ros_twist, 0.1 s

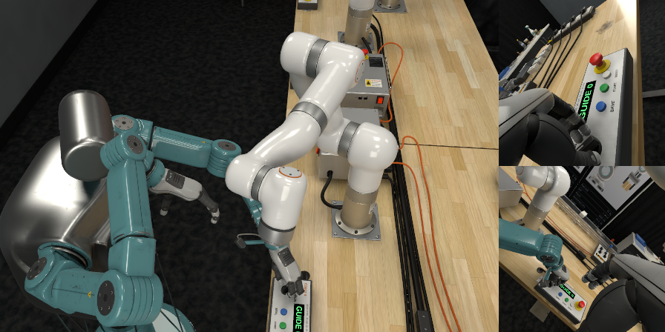R 337 -81 1279, 0 0 -100, 100 0 0, 96, tips 15 -12 123, 21 106 124, 4 106 125. L 564 -68 971, 0 0 -100, -68 73 0, 23, tips 15 -28 124, 20 -67 125, 4 -66 125. Camera 568 -720 2088, -10 70 -71, 99 11 -2

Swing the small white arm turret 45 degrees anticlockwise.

right_twist: {linear: {x: 0.000, y: 0.000, z: 0.000}, angular: {x: 0.00, y: 0.00, z: 0.00}}
right_gripper: {position: 0.096}
right_thumb: {thumb_x: 0.000, thumb_y: 0.000, thumb_z: 0.000}
right_index: {index_x: 0.000, index_y: 0.000, index_z: 0.000}
right_middle: {middle_x: 0.000, middle_y: 0.000, middle_z: 0.000}
left_twist: {linear: {x: 0.000, y: -0.001, z: 0.060}, angular: {x: 0.00, y: 0.00, z: 0.00}}
left_gripper: {position: 0.030}
left_thumb: {thumb_x: 0.000, thumb_y: 0.000, thumb_z: 0.000}
left_index: {index_x: 0.000, index_y: 0.000, index_z: 0.000}
left_middle: {middle_x: 0.000, middle_y: -0.011, middle_z: 0.000}
